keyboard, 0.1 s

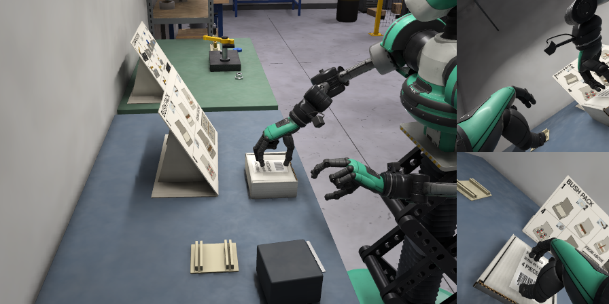R 127 640 1156, -8 100 -1, -100 -8 -6, 55, tips 17 9 124, 24 80 125, 7 79 125, -10 40 67, -21 39 59. L 230 591 949, -86 50 7, 50 87 -4, 60, tips 15 -9 124, 24 -84 125, 6 -84 125, -10 -40 66, -22 -39 60. Base. Camera 717, 0 47 89, 100 1 0

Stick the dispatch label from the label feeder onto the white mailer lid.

R> a3 f3 s3 l1 x2 thumb -1 1 0 L> x1
